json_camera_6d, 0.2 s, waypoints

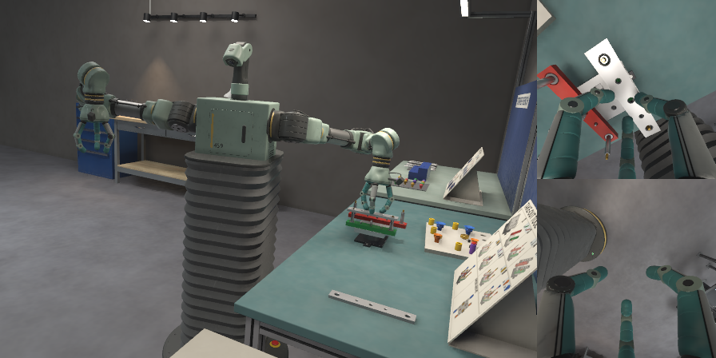R -593 -107 1347, -7 97 23, -97 -12 20, 63, tips 0 -39 147, 34 20 147, -34 20 147. L 368 104 1376, -13 98 12, -44 6 -90, 37, tips 0 22 148, 26 -13 146, -26 -13 146. Base. Camera 513, 7 -97 -23
{"right": {"position": [-0.593, -0.107, 1.347], "rotation": [-0.225, 0.205, -0.953, -0.972, -0.121, 0.203], "gripper": 0.063, "thumb": [0.000, -0.039, 0.147], "index": [0.034, 0.020, 0.147], "middle": [-0.034, 0.020, 0.147]}, "left": {"position": [0.368, 0.104, 1.376], "rotation": [0.889, 0.170, -0.426, -0.440, 0.056, -0.896], "gripper": 0.037, "thumb": [0.000, 0.022, 0.148], "index": [0.026, -0.013, 0.146], "middle": [-0.026, -0.013, 0.146]}, "base": [0.000, 0.000, 0.000]}

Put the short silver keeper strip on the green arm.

{"right": {"position": [-0.593, -0.107, 1.347], "rotation": [-0.225, 0.205, -0.953, -0.972, -0.121, 0.203], "gripper": 0.062, "thumb": [0.000, -0.040, 0.147], "index": [0.034, 0.020, 0.147], "middle": [-0.034, 0.019, 0.147]}, "left": {"position": [0.367, 0.112, 1.377], "rotation": [0.889, 0.170, -0.425, -0.439, 0.055, -0.897], "gripper": 0.022, "thumb": [0.000, 0.010, 0.143], "index": [0.023, -0.005, 0.144], "middle": [-0.023, -0.004, 0.144]}, "base": [0.000, 0.000, 0.000]}
